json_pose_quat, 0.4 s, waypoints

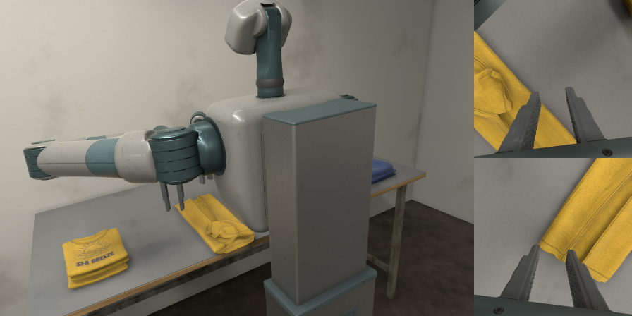R 654 -44 100, 0 0 -100, -41 91 0, 40. L 448 164 121, 0 0 -100, 51 86 0, 38. Base. Camera -587 432 665, 84 -43 -34, -48 -87 -8
{"right": {"position": [0.654, -0.044, 0.100], "rotation": [0.000, -0.209, 0.978, 0.000], "gripper": 0.040}, "left": {"position": [0.448, 0.164, 0.121], "rotation": [0.000, -0.267, -0.964, 0.002], "gripper": 0.038}, "base": [0.000, 0.000, 0.000]}

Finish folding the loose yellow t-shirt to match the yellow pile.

{"right": {"position": [0.657, -0.059, 0.100], "rotation": [-0.001, -0.328, 0.945, 0.000], "gripper": 0.045}, "left": {"position": [0.499, 0.168, 0.120], "rotation": [0.001, -0.385, -0.923, 0.001], "gripper": 0.043}}
